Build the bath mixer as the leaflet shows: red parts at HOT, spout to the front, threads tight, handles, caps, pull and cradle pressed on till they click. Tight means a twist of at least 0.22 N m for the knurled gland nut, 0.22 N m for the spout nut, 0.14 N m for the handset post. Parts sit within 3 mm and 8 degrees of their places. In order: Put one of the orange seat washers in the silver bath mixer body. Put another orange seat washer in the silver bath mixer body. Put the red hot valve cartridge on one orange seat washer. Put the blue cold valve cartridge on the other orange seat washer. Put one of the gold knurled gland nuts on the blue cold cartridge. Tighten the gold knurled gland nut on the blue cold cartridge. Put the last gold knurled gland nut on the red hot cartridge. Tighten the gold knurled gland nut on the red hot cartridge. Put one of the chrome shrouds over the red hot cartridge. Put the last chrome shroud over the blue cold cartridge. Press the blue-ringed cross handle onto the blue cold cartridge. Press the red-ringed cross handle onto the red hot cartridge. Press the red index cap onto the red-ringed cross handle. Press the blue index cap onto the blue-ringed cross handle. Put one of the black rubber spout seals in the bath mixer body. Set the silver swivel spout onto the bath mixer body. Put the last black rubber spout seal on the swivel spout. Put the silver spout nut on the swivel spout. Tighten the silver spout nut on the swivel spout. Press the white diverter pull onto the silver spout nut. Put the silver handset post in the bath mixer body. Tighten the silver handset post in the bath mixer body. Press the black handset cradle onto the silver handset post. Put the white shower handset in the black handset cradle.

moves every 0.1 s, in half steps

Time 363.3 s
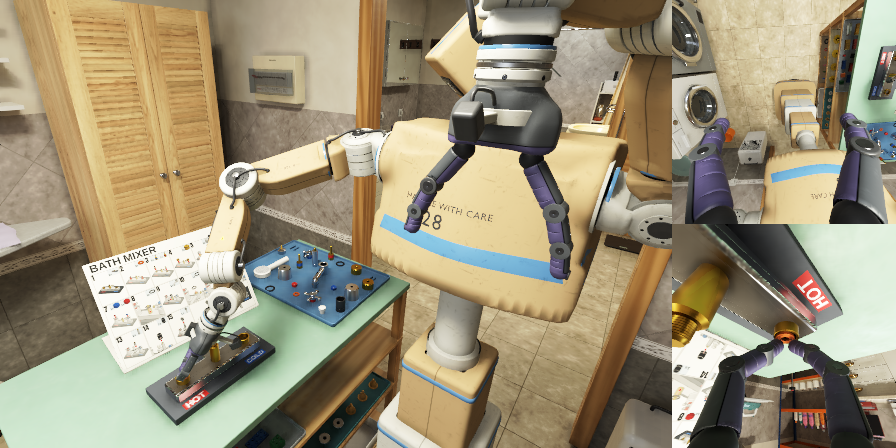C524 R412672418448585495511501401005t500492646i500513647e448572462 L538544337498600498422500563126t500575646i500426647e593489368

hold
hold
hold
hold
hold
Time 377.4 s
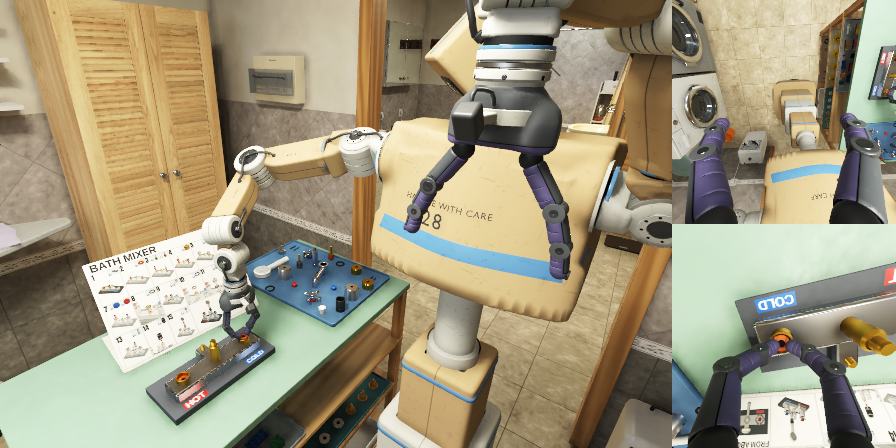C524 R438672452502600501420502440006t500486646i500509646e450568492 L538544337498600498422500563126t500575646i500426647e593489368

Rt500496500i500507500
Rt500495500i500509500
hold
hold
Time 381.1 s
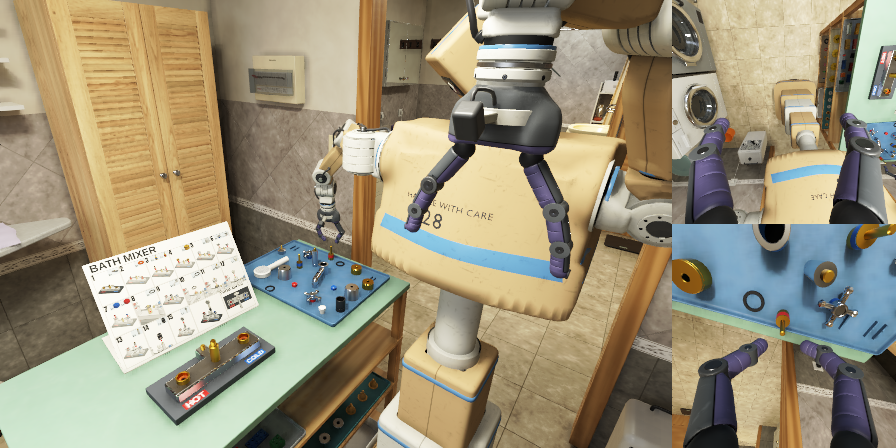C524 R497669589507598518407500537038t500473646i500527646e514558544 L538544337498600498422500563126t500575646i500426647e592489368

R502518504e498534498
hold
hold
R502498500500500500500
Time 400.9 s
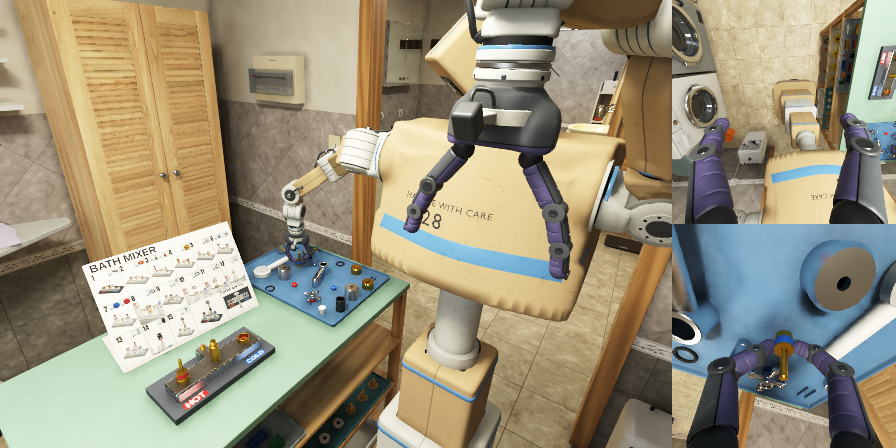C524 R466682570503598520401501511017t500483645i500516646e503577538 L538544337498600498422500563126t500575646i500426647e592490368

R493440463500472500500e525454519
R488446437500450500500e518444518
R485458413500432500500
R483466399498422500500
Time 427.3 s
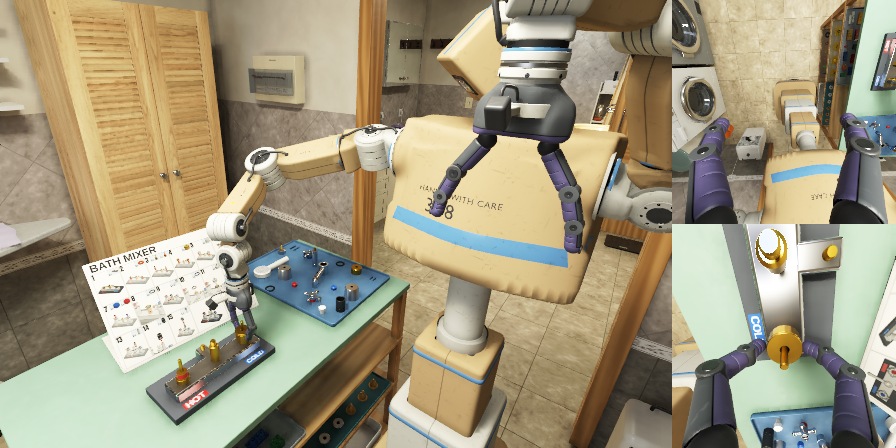C524 R440671453500600499431501572038t500472645i500527646e456569493 L548544349498600498422500562126t500575646i500426647e602489381

hold
Rt500496501i500505501
Rt500505500i500496500
R504496500500506500500t500508500
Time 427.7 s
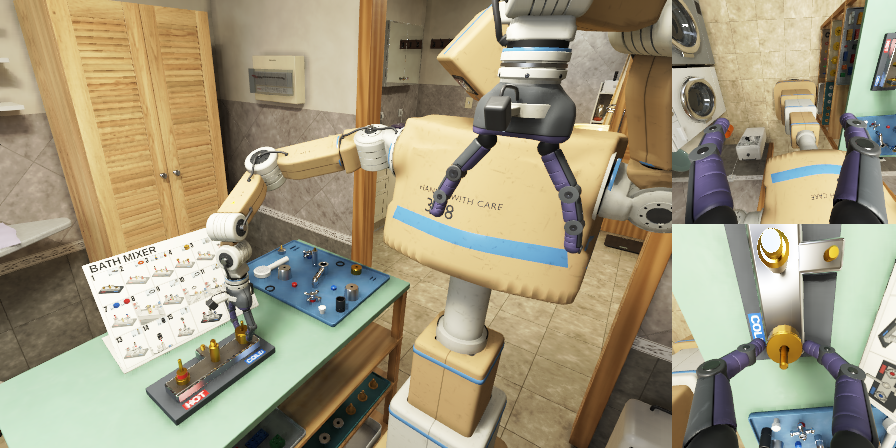C524 R440671453500600499431501573041t500472646i500529647e456569493 L548544349498600498422500562126t500575646i500426647e602489381

R504498500500514500500t500505500
R504498502500530500500t500501500i500498500
R502496502500548500500t500509497i500485496
R502496502500574500500t500518494i500472490
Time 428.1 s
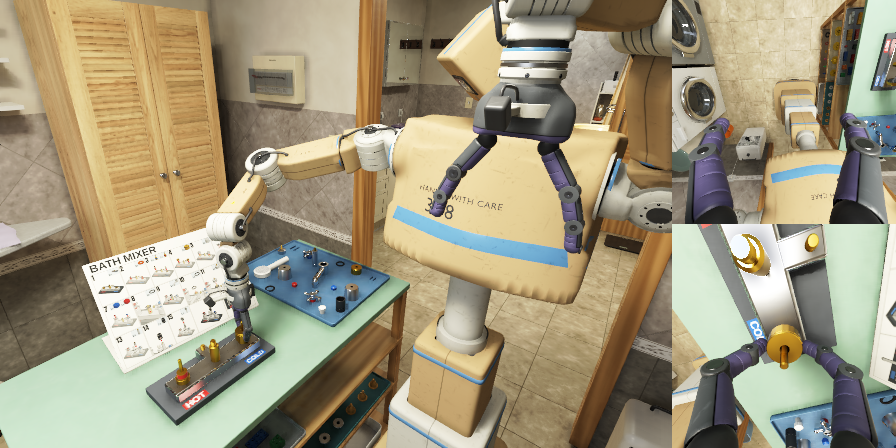C524 R440671453501600499454501589036t500474646i500527647e456570493 L548544349498600498422500562126t500575646i500426647e602489381

R502496502500598500500t500524490i500465484
R502496502500608502500i500466485
R502496502500612502500t500525490i500465485e500504498
R502496502500612500500
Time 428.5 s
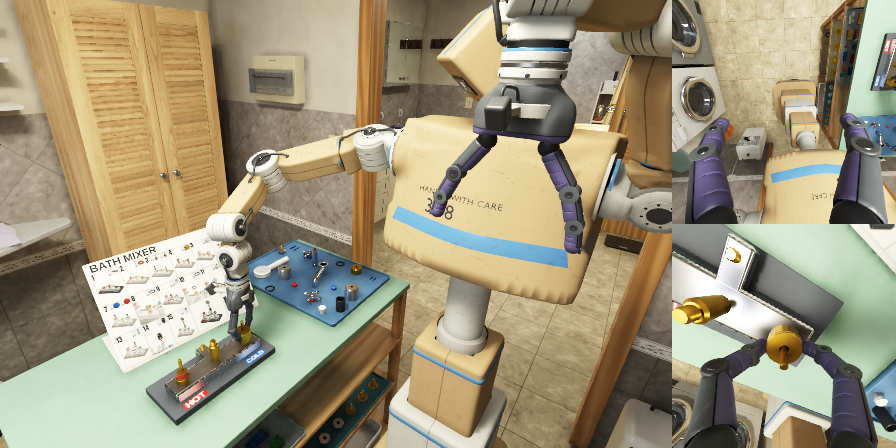C524 R440671452499600499531501595034t500475646i500526646e457571494 L548544349498600498421500562126t500575646i500426647e602489381

R502496502500610500500
R502496502500610500500
R502496502500610500500
R504496502502612500500
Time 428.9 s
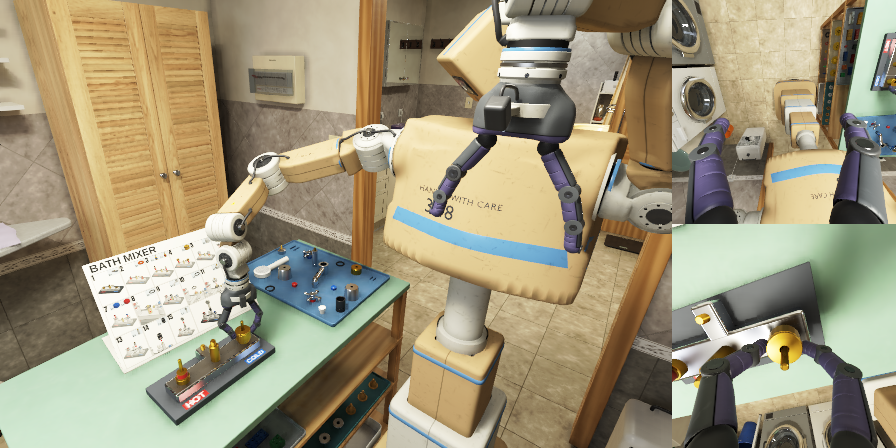C524 R440671452499600500591501542034t500475646i500526646e457573495 L548544349498600498422500562126t500575646i500426647e602489381

R504496502502612500500
R504496502500610500500
R504496502500610500500
R504496502500608500500
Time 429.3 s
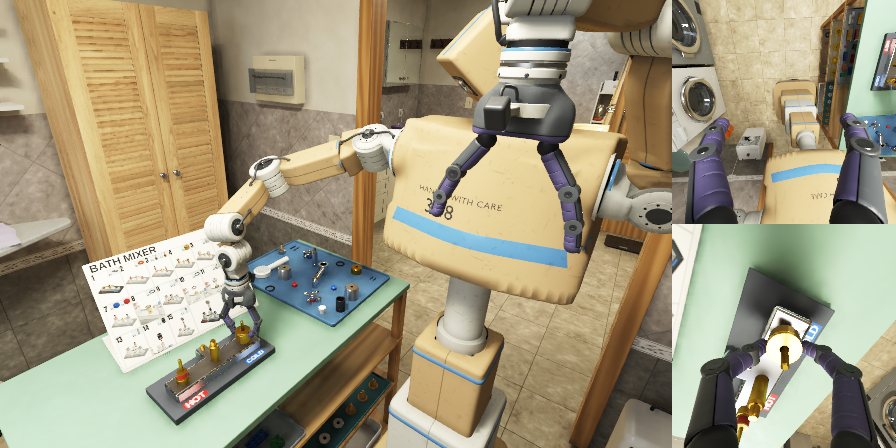C524 R439671452499600501593501464034t500475646i500526646e458575495 L548544349498600498422500562126t500575646i500426647e602489381

R506496501500610500500
R506496501500612500500
R506496501500608500500
R506496501500610500500
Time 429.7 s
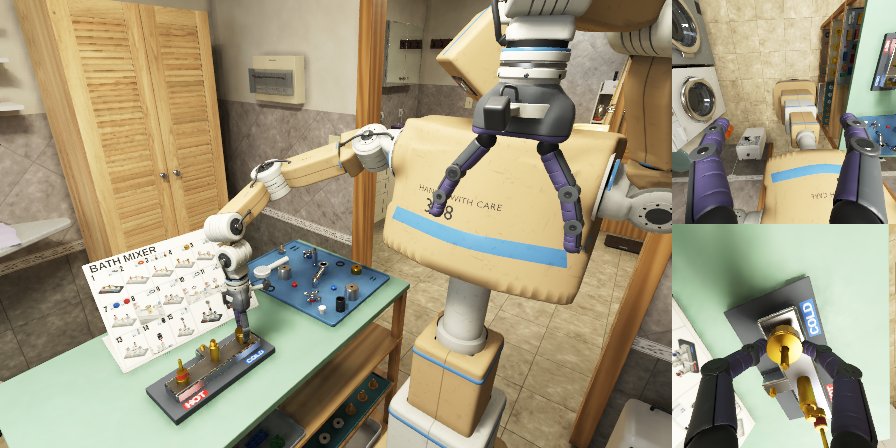C524 R439671452500600501536501407034t500475646i500526646e459578496 L548544349498600498422500562126t500575646i500426647e603489381

R506496499500612500500e502506496
R506496499500608500500
R506496499500610500500
R506496499498610500500
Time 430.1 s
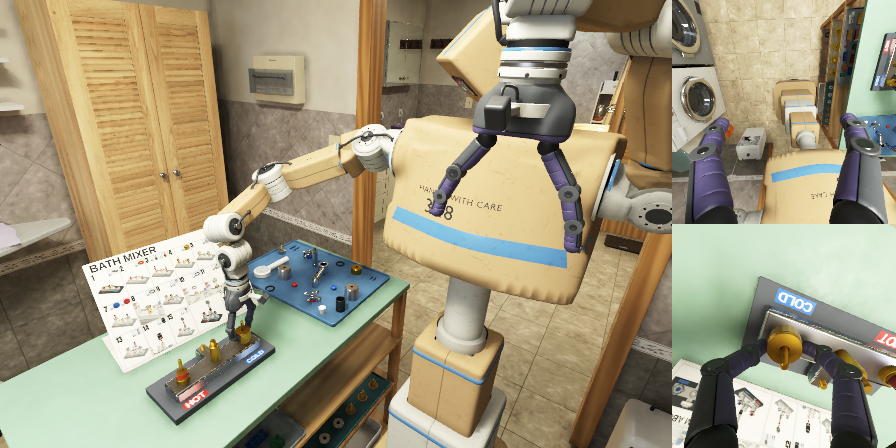C524 R439672453500600501457501410034t500475646i500526646e460579496 L548544349498600498422500562126t500575646i500426647e603489381

R506496499498608500500
R504496500500610500500
R504496498500610500500
R504496498500610500500
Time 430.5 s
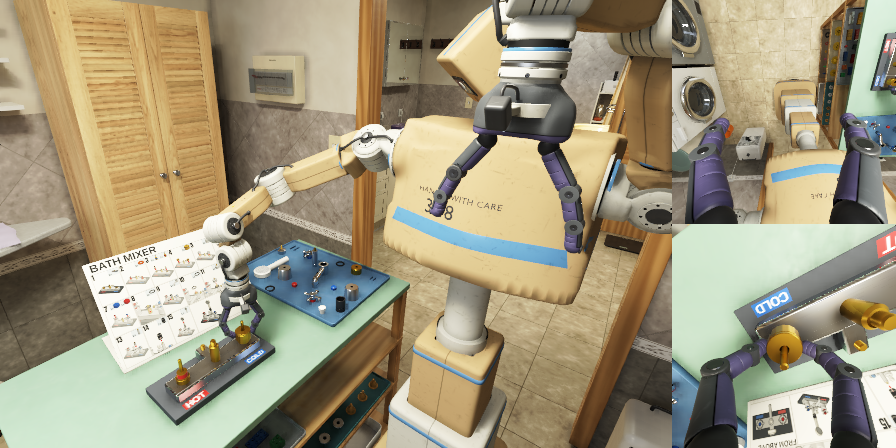C524 R439672453501600500405501470034t500475646i500526646e461582496 L548544349498600498422500562126t500575646i500426647e602489381

R504498498498602500500
R504498498498564500500
R504496498500526500500
R504496498500504500500
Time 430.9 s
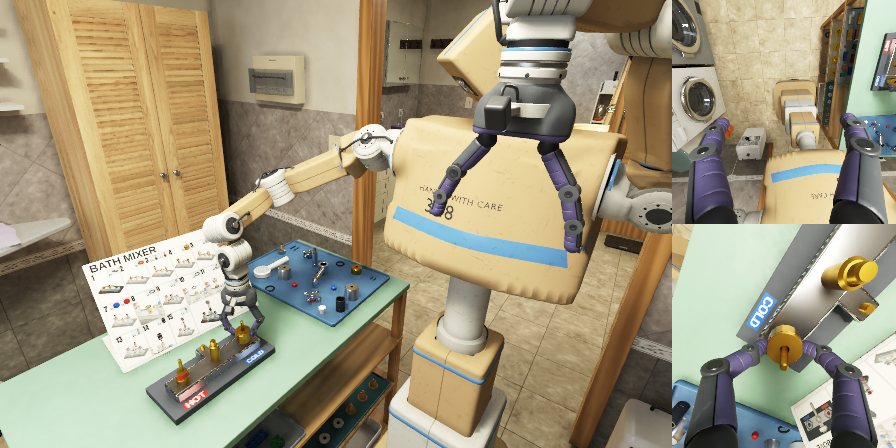C524 R439672453501600500400501509034t500475646i500526646e462583496 L548544349498600498422500562126t500575646i500426647e602489381

hold
Rt500519494i500473490
R504496500500494500500t500506499i500490498
R504496500500488500500t500499500i500501500
R502496500500474500500t500497500i500503500
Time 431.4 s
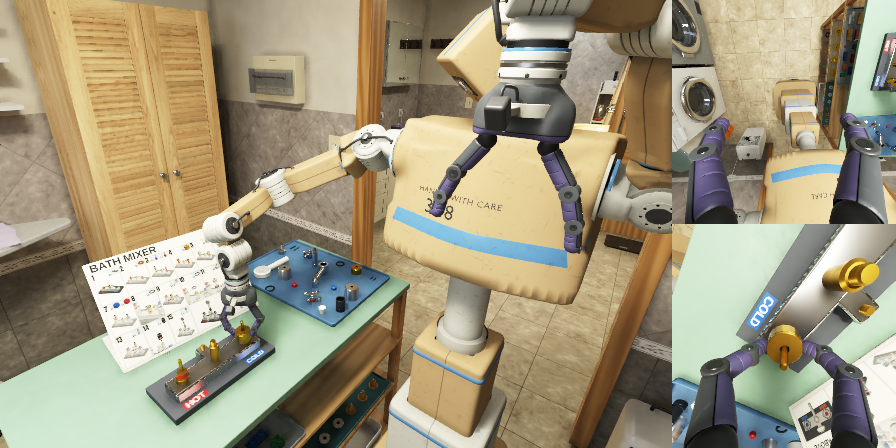C524 R439672453501600500400501505037t500474646i500527647e462583496 L548544349498600498422500562126t500575646i500426647e602489381

R502496500500456500500t500495500i500504500
R502496502500426500500t500492500i500506500
R502496502498402500500t500494500i500505500
R502496500498392500500t500497500i500503500e494484497
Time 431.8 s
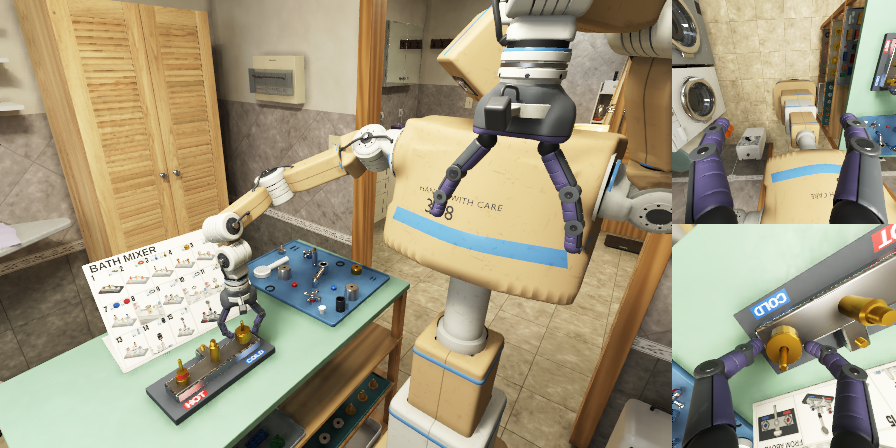C524 R439672453501600500410501457050t500466646i500533647e461582496 L548544349498600498422500562126t500575646i500426647e602489381

R504496502500388500500
R504496500500386502500
R504496500500388500500
R504496500500390500500
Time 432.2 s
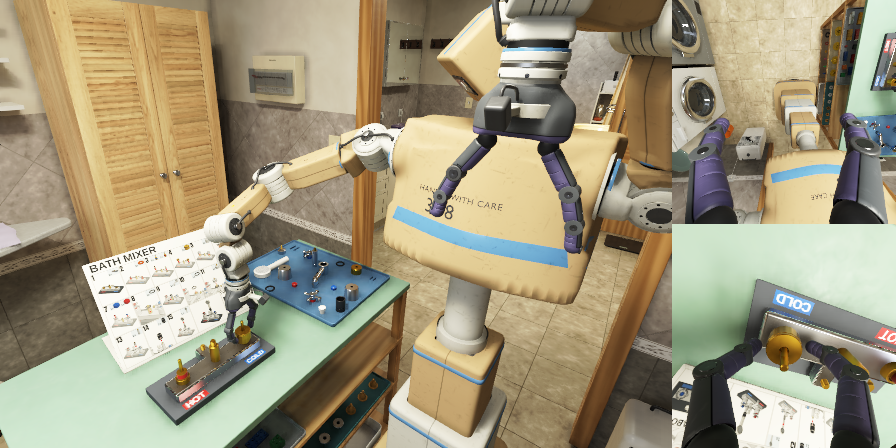C524 R439672452501600501471501404051t500466646i500533647e460579496 L548544349498600498422500562126t500575646i500426647e602489381

R502496502500390500500
R504498502500390500500
R504496500500390500500
R504496500500388500500
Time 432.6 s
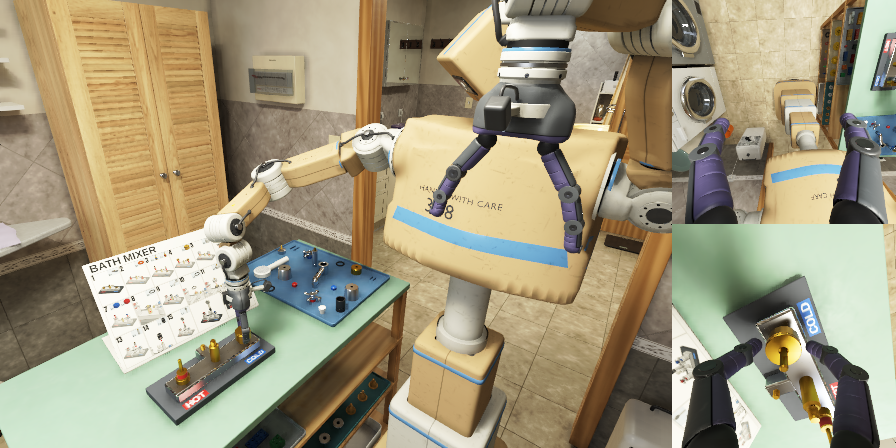C524 R439672452500600501550501413051t500466646i500533647e459577496 L548544349498600498422500562126t500575646i500426647e602489381

R502496500500388500500
R502496500500390500500
R502496500500388500500
R504496502500388502500
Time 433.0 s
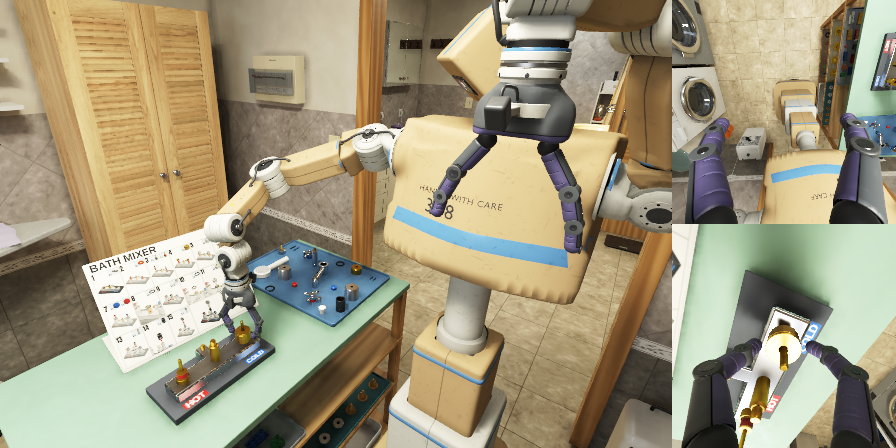C524 R439672452500600501598500478051t500466646i500533647e458576495 L548544349498600498422500562126t500575646i500426647e602489381

R504496502498388502500e494484497
R502496502500386500500
R502496500500388500500
R504496500500388500500
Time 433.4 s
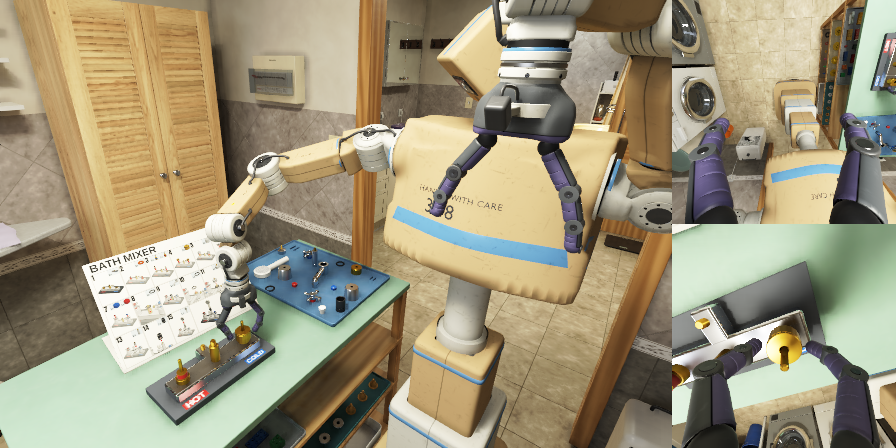C524 R440672452499600500582501557051t500466646i500533647e457573494 L548544349498600498422500562126t500575646i500426647e602489381

R504496502500388500500
R502496502500386500500
R502496502500390500500
R504496500500390500500
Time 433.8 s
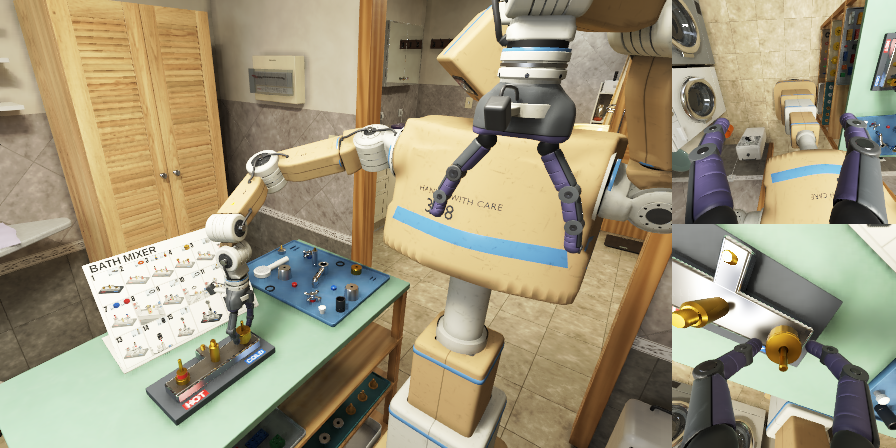C524 R440672453500600499513501599051t500466646i500533647e457571494 L548544349498600498422500562126t500575646i500426647e602489381

R504496500500390500500t500501500i500499500
R502496500498388500500t500507499i500490498
R502496502498396500500t500501500i500499500
R502496502500432500500t500510498i500486497
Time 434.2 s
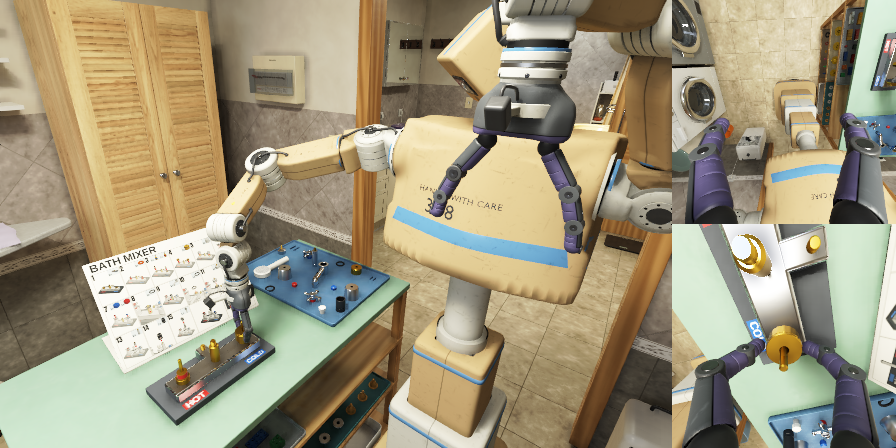C524 R439672453500600499439501579042t500470646i500528646e456569493 L548544349498600498422500562126t500575646i500426647e602489381

Rt500499501i500503501
hold
Rt500496501
Rt500505500i500496500
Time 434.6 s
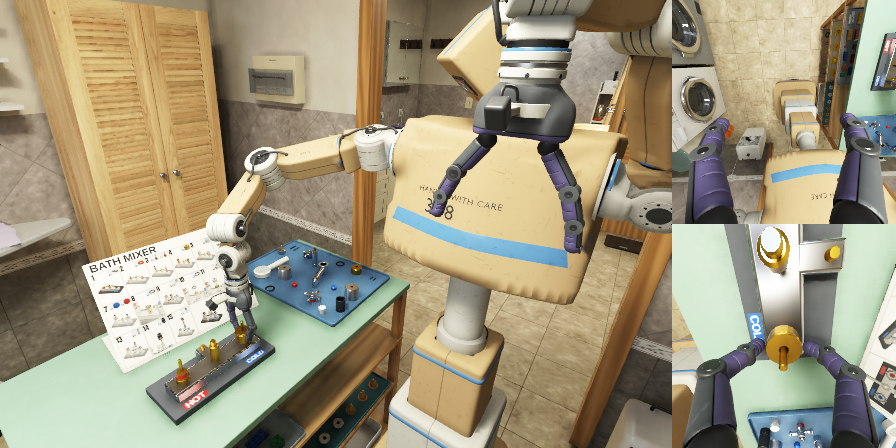C524 R439671453501600499430501572045t500469646i500530647e456569493 L548544349498600498422500562126t500575646i500426647e602489381

R504498500500506500500i500490500
R504498500500514500500t500506500i500495500
R504496502500530500500t500505499i500495499
R504496500500548502500t500513496i500481494
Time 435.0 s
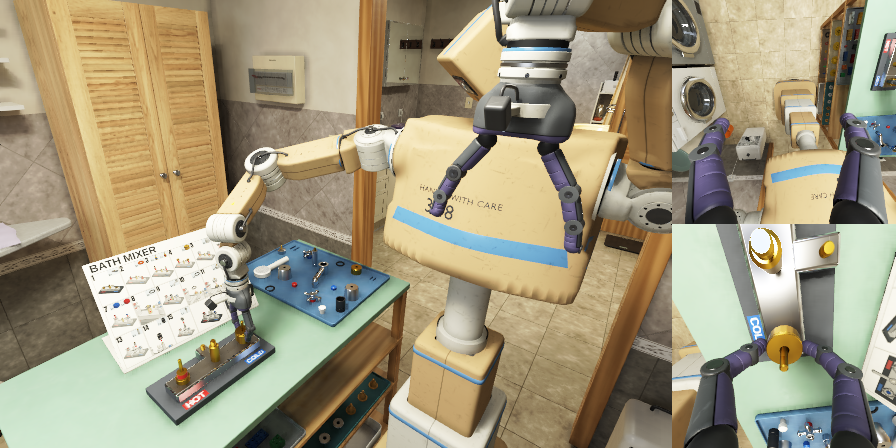C524 R440672453501600499439501579038t500473647i500528647e456570493 L548544349498600498422500562126t500575646i500426647e602489381

R502496500500574502500t500522492i500469487
R504496500500598500500t500524490i500465484
R502496502500610500500t500525490i500464484
R504496502500612500500
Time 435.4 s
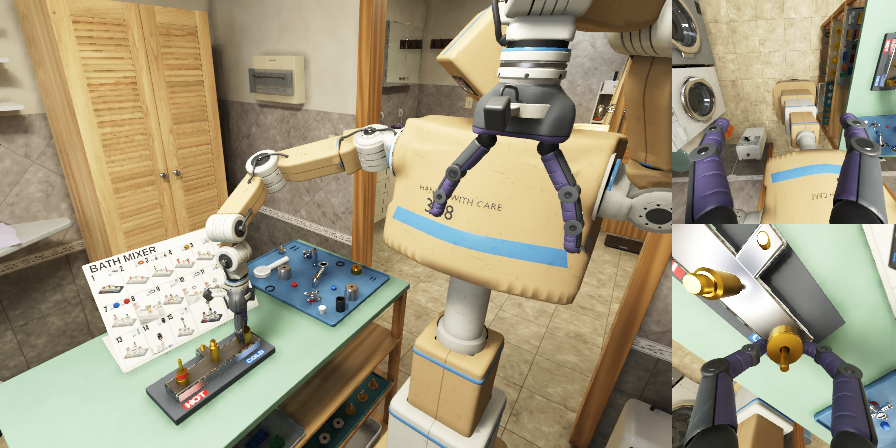C524 R440672452500600499499501600034t500475646i500526646e457571494 L548544349498600498422500562126t500575646i500426647e602489381

R504496502500612502500e502504502
R504496502500610500500
R504496502500610500500
R504496502500610500500
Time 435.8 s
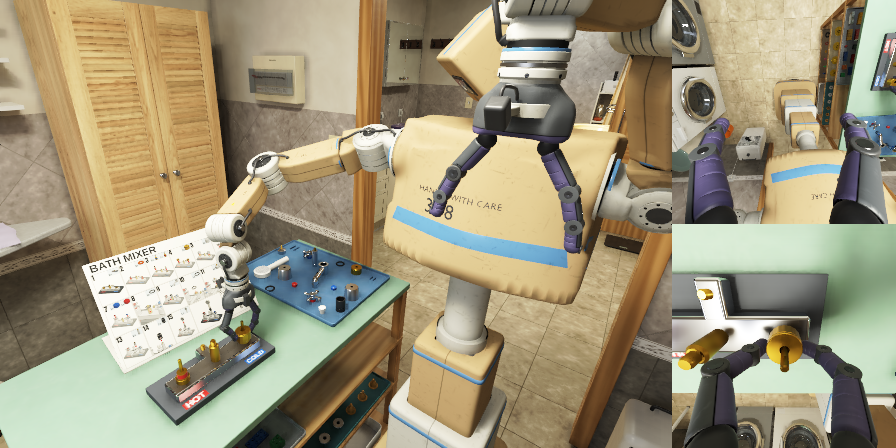C524 R440672452499600499573501569034t500475646i500526646e457573494 L548544349498600498422500562126t500575646i500426647e602489381

R506496501500610500500
R504496502500612500500
R504496502500610500500
R504496502500612500500
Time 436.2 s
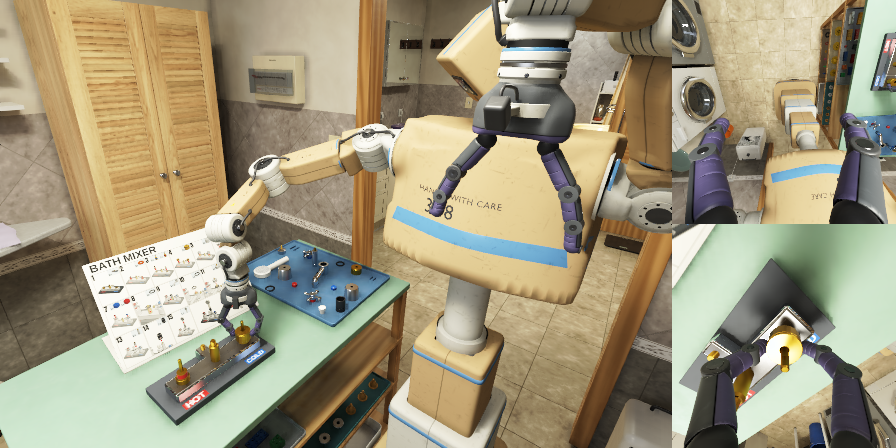C524 R439672452499600500600501493034t500475646i500525646e458575495 L548544349498600498422500562126t500575646i500426647e603489381

R504496502500610500500
R506496499500610500500
R506496499500612500500
R504494500500612498500
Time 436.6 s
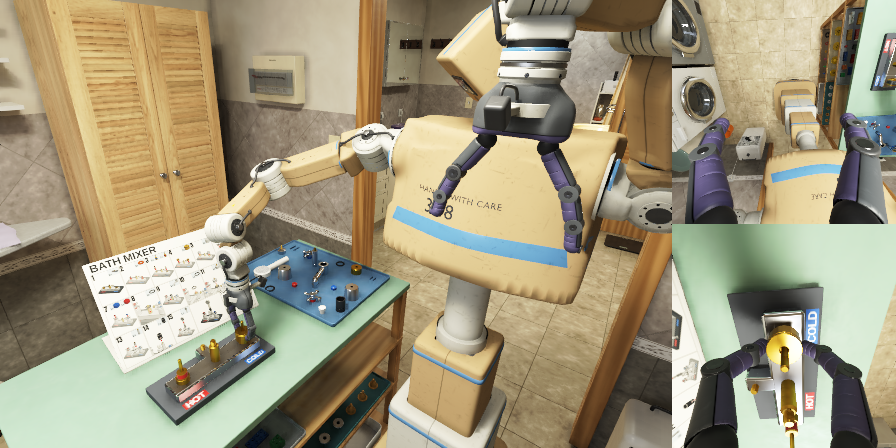C524 R439672452499600501563501422034t500475646i500525646e459577496 L548544349498600498422500562126t500575646i500426647e603489381

R504496500500610498500e501506494
R504496500500610500500
R504494500500608500500
R504494500500610500500
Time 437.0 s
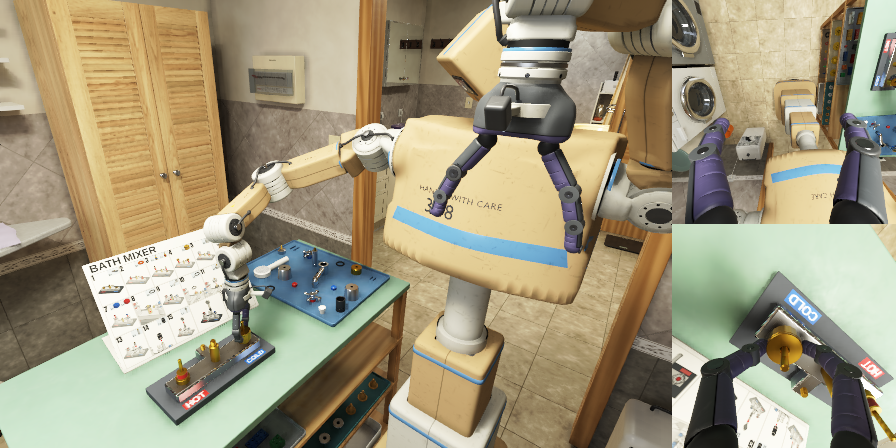C524 R439672453501600501488501401034t500475646i500526646e460579496 L548544349498600498422500562126t500575646i500426647e603489381

R504494500500612500500
R504494500500610500500
R504496500500612502500
R504494500500612502500
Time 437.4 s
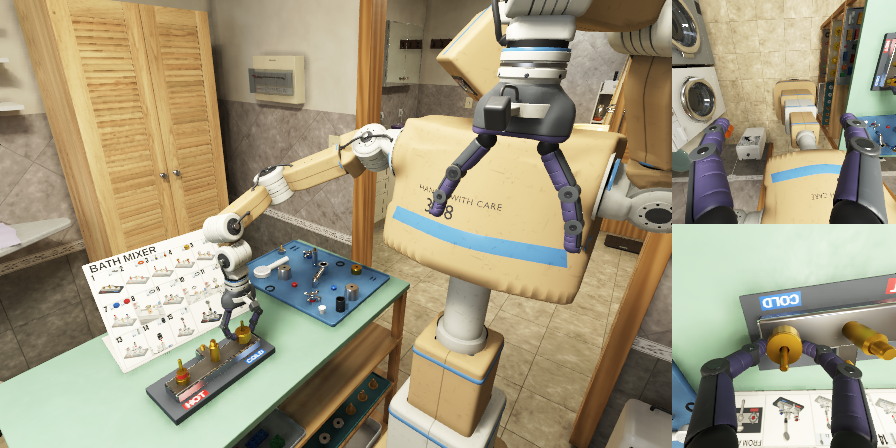C524 R439672453501600500419501442034t500475646i500526646e461582496 L548544349498600498422500562126t500575646i500426647e603489381

R504494500500612500500
R504496500500602500500
R504496500500564500500
hold
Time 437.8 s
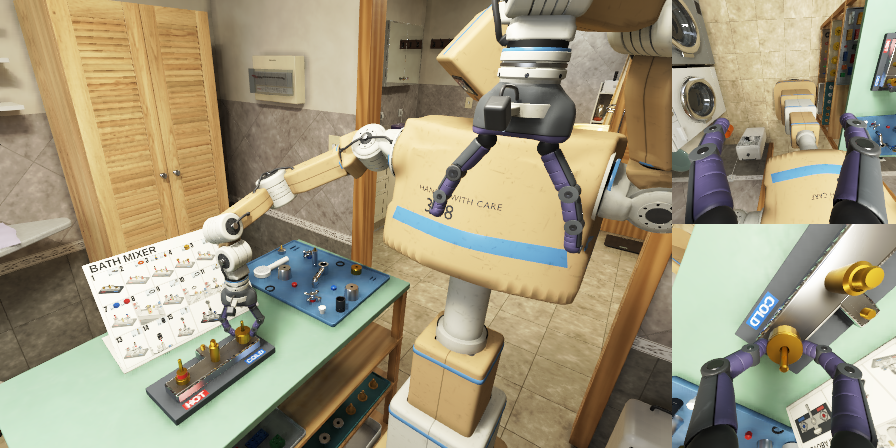C524 R439672453501600500400501506034t500475646i500526646e462584496 L548544349498600498422500562126t500575646i500426647e602489381

hold
hold
R502494500500496500500t500513496i500481494
R502494500500490500500t500499500i500499500
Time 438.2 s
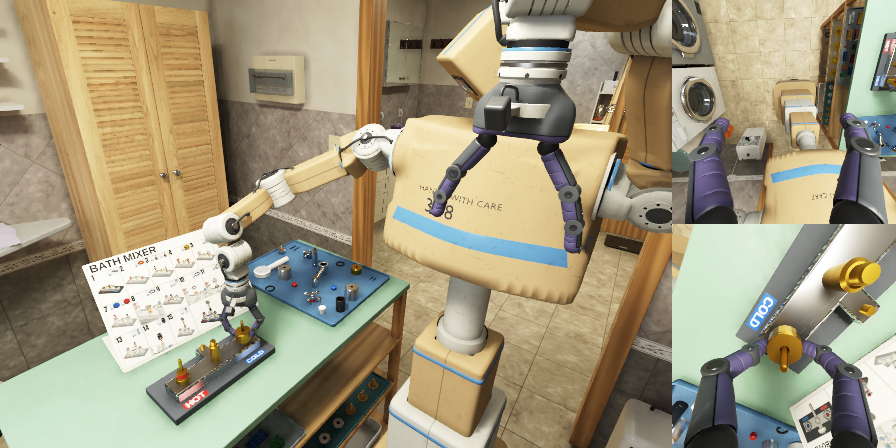C524 R439672453501600500400501507034t500475646i500526646e462584496 L548544349498600498422500562126t500575646i500426647e602489381

R502496500500476500500t500498500i500502500
R502496500500456500500t500496500i500504500e493488495
R504496502500428500500t500493500i500507500
R504496502498404500500t500493500i500507500
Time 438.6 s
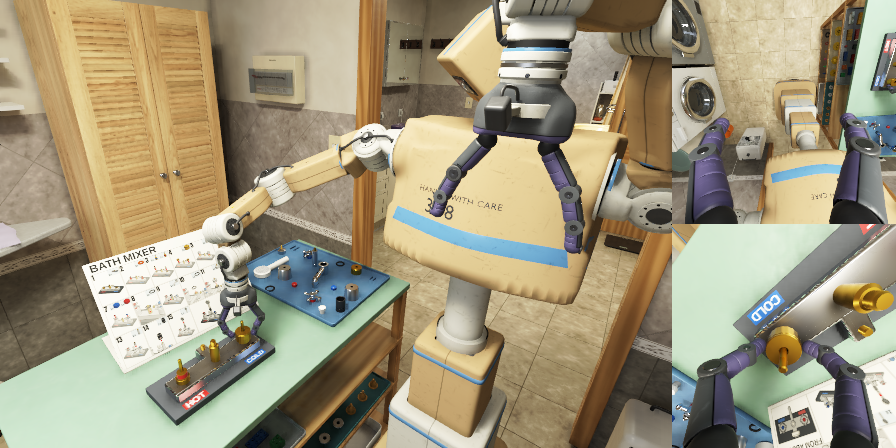C524 R439672453501600500403501474044t500469646i500530647e461582496 L548544349498600498422500562126t500575646i500426647e602489381

R504498502498392500500t500496500i500504500
R504496502500392500500t500499500i500501500
R502496502500392502500
R502496500500390500500
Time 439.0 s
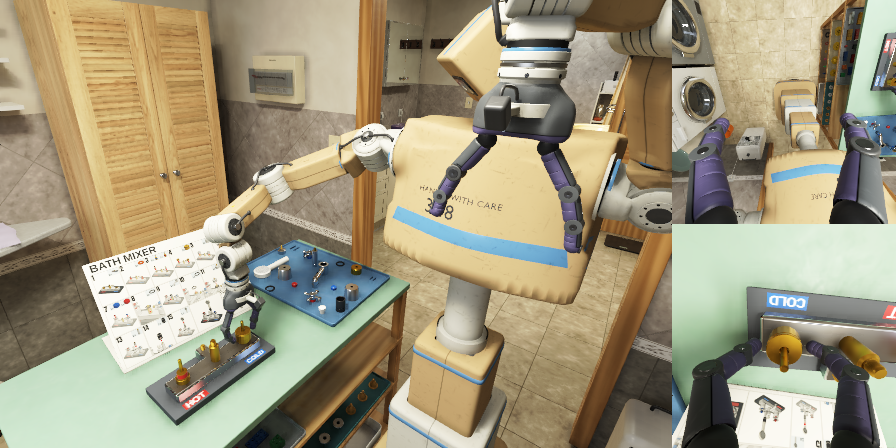C524 R439672452501600500451501413052t500466646i500534647e460580496 L548544349498600498422500562126t500575646i500426647e602489381

R504496502500388500500
R504496502500390500500
R502496502500392500500
R502496500500390500500
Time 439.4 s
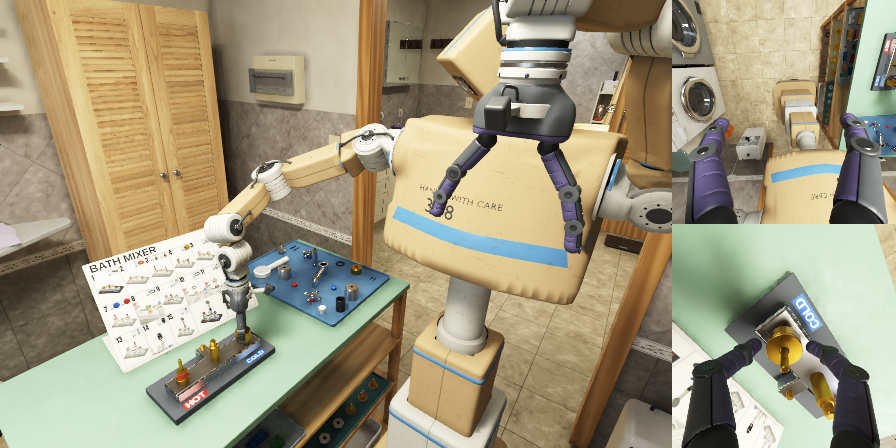C524 R439672452500600501531501405052t500466646i500534647e459578496 L548544349498600498422500562126t500575646i500426647e602489381

R504496502500392500500
R504496500500388502500
R504496500500388502500
R504496500500392500500
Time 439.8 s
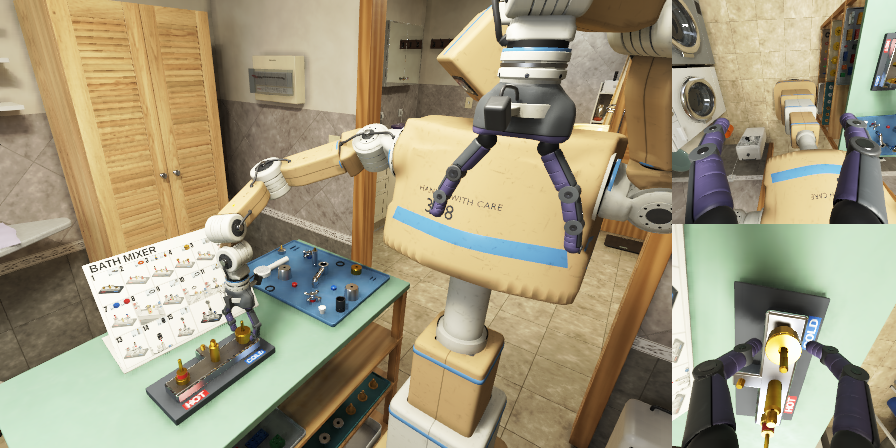C524 R439672452499600501590501457052t500466646i500534647e459576495 L548544349498600498422500562126t500575646i500426647e602489381

R504496502500392500500
R502496502500390500500e493484491
R502496502500388500500
R502496500500388500500
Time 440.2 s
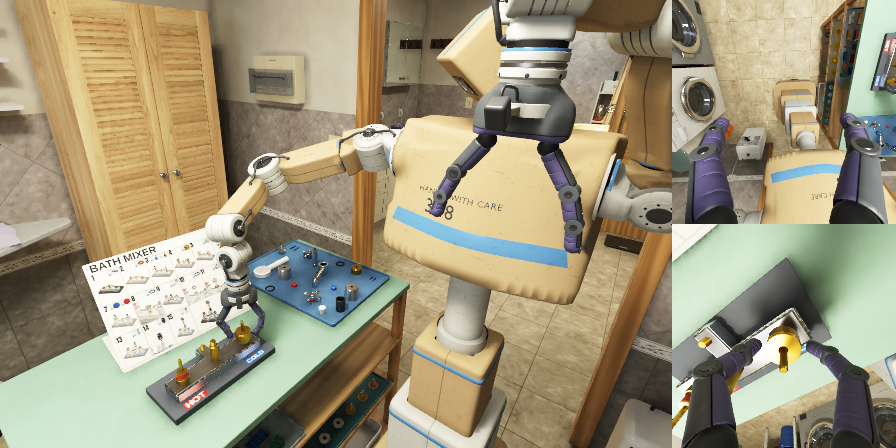C524 R440672452499600500594501535052t500466646i500534647e457573494 L548544349498600498422500562126t500575646i500426647e602489381

R504496500500388500500
R504496500500392500500
R502494500498390500500
R502496500500388500500
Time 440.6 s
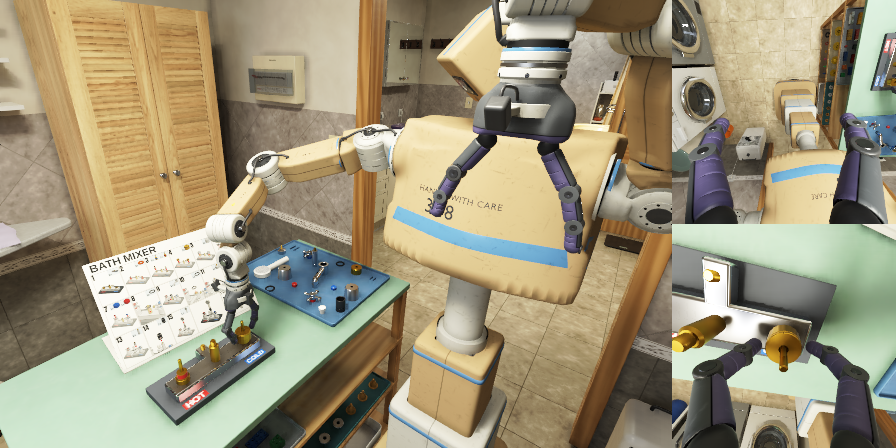C524 R440672452500600499539501592052t500466646i500534647e457572494 L548544349498600498422500562126t500575646i500426647e602489381

R502496500500388500500
R504498502500390500500
R504496502498392500500t500507499i500490499
R504496502498396500500t500503500i500497500
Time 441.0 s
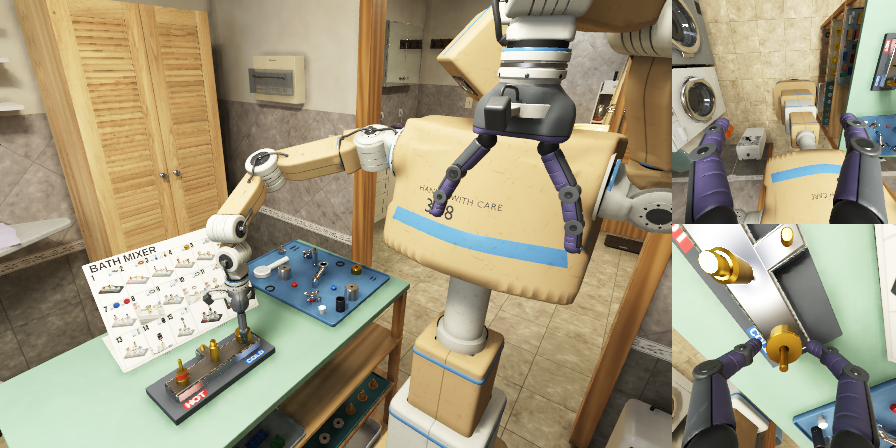C524 R440672453500600499459501591048t500467646i500532646e456570493 L548544349498600498422500562126t500575646i500426647e602489381

R502496500500436500500t500509498i500487497
R502498500500474500500t500499500i500502500
hold
Rt500496501i500504501
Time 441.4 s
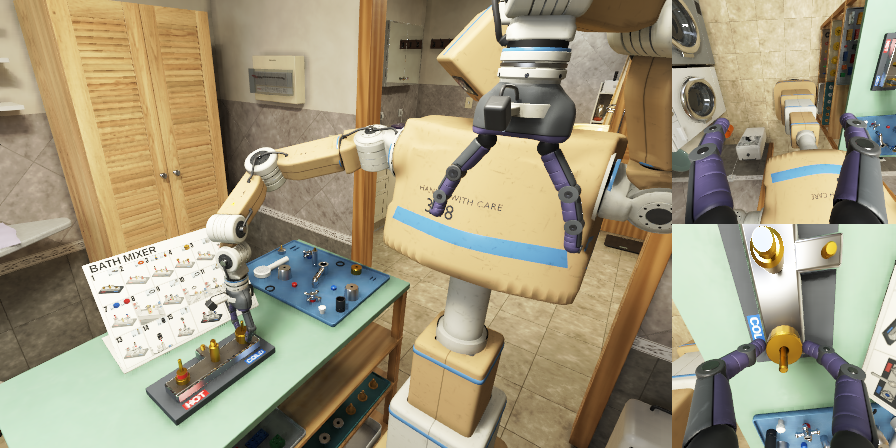C524 R440672453501600499434501575043t500470645i500529646e456570493 L548544349498600498422500562126t500575646i500426647e602489381

R504496502500502502500t500505501i500495501
R504496502500506502500t500502500i500497500
R504496502500514500500t500510497i500485496
R504496500500530500500t500505499i500493498
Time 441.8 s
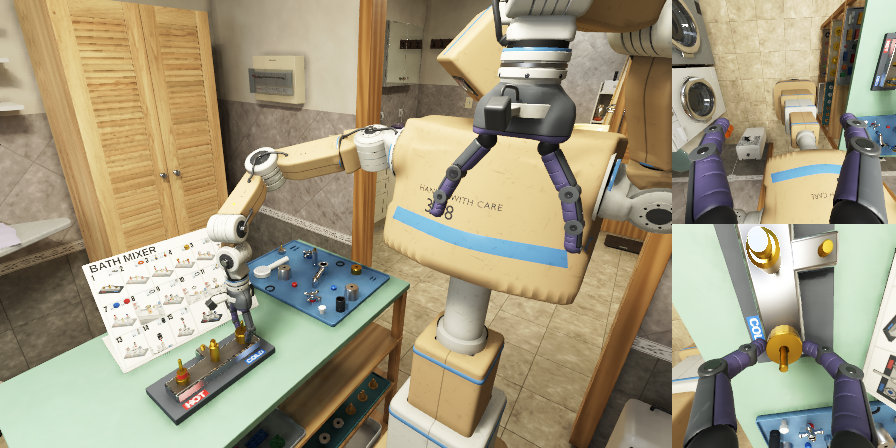C524 R440672453500600499438501578039t500472646i500527646e456570493 L548544349498600498422500562126t500575646i500426647e602489381

R502496500500548500500t500514496i500480494
R502496500500576500500t500522493i500469488
R502496500500598500500t500524491i500466486
R502496500500608500500t500525491i500466486
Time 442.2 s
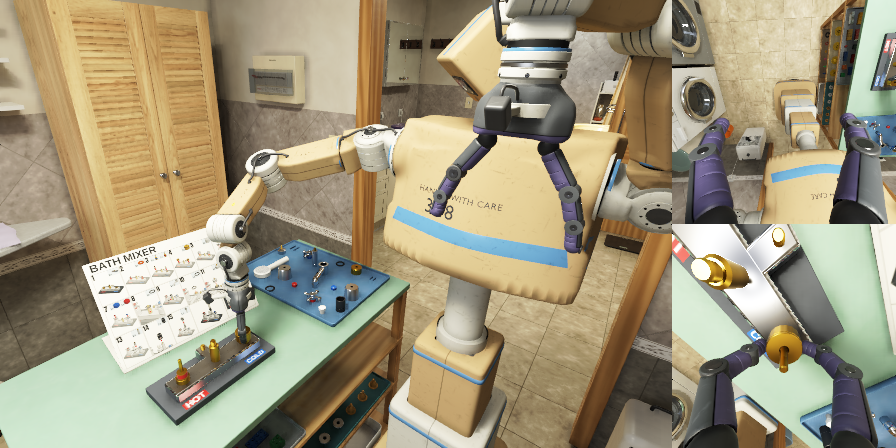C524 R440672453500600499485501599035t500474646i500526646e457571493 L548544349498600498422500562126t500575646i500426647e602489381

R502496502500612500500t500524491
R502496502500612500500i500466485
R502496502500610502500
R502496502502612502500e502504496
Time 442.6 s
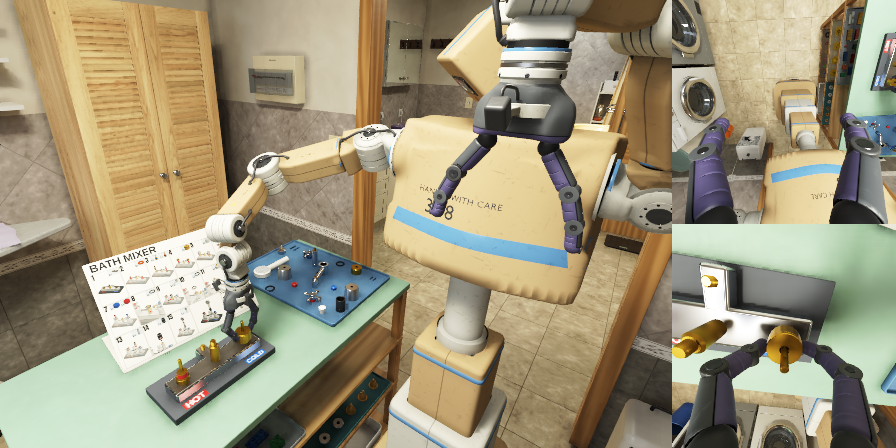C524 R440672452499600499561501579035t500474646i500526646e457573495 L548544349498600498422500562126t500575646i500426647e602489381

R504496502500612500500
R504494502500610500500
R504494502500610500500
R504496502500612500500
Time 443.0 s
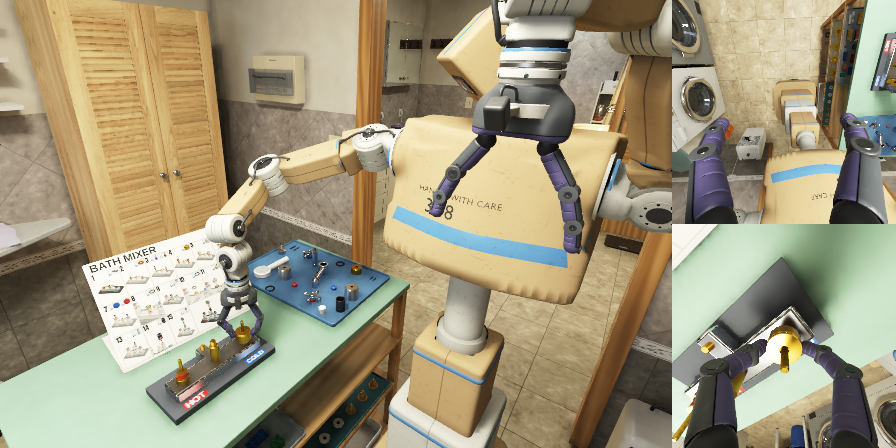C524 R439672452499600500600501508035t500474646i500526646e458575495 L548544349498600498422500562126t500575646i500426647e602489381

R504496502500606500500
R504496502500588500500
R504496502500562500500
R504496502500552500500
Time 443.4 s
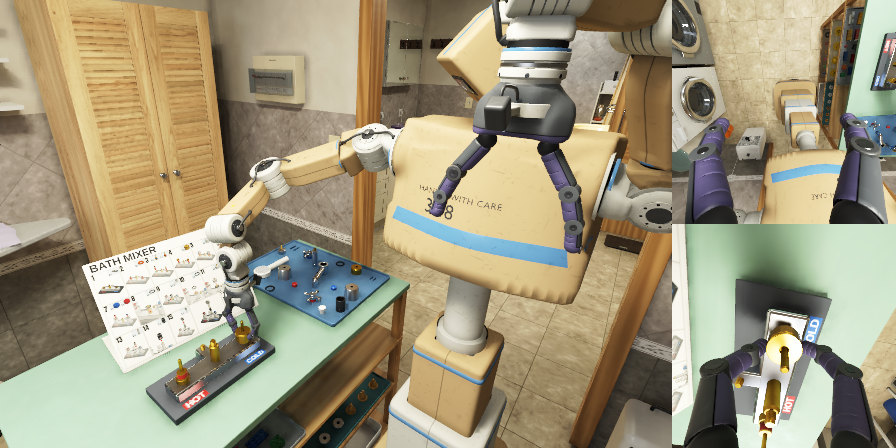C524 R439672452499600501584501446035t500474646i500526646e459576495 L548544349498600498422500562126t500575646i500426647e603489381

R504496500500550500500
R504494500500550500500
R504494500500550500500
R506494499500550500500
